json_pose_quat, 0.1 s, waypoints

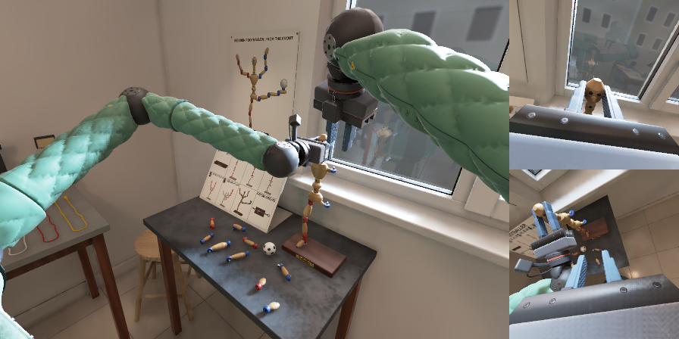R 726 -176 474, 39 16 -91, -8 -97 -21, 29. L 885 -54 412, 100 3 1, 3 -100 0, 30. Camera 216 -413 630, 66 64 -39, 70 -72 2
{"right": {"position": [0.726, -0.176, 0.474], "rotation": [0.094, -0.975, 0.062, -0.193], "gripper": 0.029}, "left": {"position": [0.885, -0.054, 0.412], "rotation": [0.009, -0.703, -0.009, -0.711], "gripper": 0.030}}

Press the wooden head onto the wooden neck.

{"right": {"position": [0.726, -0.177, 0.475], "rotation": [0.092, -0.974, 0.061, -0.198]}, "left": {"position": [0.885, -0.053, 0.410], "rotation": [0.006, -0.707, -0.006, -0.707], "gripper": 0.041}}
